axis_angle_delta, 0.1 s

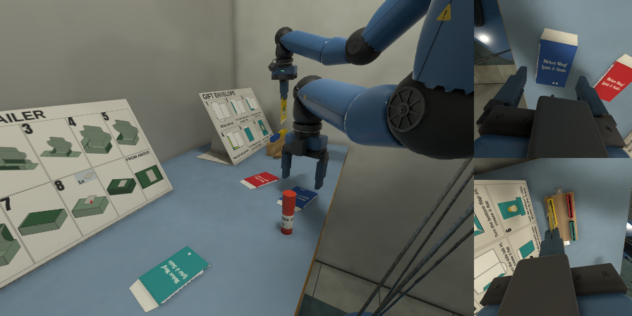R 647 -379 237, 4 -15 -99, -98 -21 0, 0. L 364 -32 61, 1 0 -100, 100 1 1, 85. Base. Camera 126 468 321, 65 -68 -35, -73 -69 -2

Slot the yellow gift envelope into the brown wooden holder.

right position: 0.1 -0.1 -1.0; rotation: -0.57 0.43 0.70 0.4; gripper: 0.0
left position: 0.0 0.0 0.0; rotation: 0.17 -0.07 -0.98 0.2
base: 0.0 0.0 0.0
